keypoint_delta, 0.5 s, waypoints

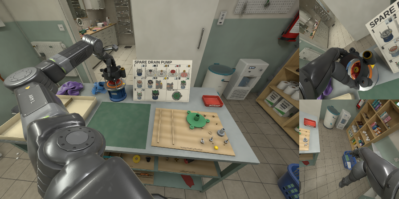R 500 116 -57, 0 100 0, 71 0 71, 96, tips 15 -12 123, 21 106 124, 4 106 125, -13 107 122, -28 104 102. L -261 334 691, 1 100 2, -2 2 -100, 96, tips 15 16 122, 21 -108 122, 4 -108 124, -13 -104 122, -28 -101 104. Base. Head 45 40. Camera 565, -1 66 75, 100 2 0

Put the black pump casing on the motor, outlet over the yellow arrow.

R500500500500500500500500500 L500513500500499504500499495t499473505i498517504m501512501r502504501l500499499 B500500500
